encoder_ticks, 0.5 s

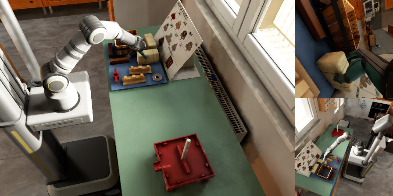R joints -11 42 20 97 61 14 -132, 514 299 73, 42 -1 -91, 2 100 0, 48, tips 13 10 105, 18 70 106, 3 71 105. Torso joints 537. Base. Camera 289 -747 987, 14 61 -78, 98 -22 1
1926,2530,2276,3151,2741,2203,542,48,13,10,105,18,70,106,3,71,105,537,0,0,2048

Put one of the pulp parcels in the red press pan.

1916,2510,2261,3155,2731,2218,565,32,14,33,100,17,56,103,4,61,104,537,0,0,2048
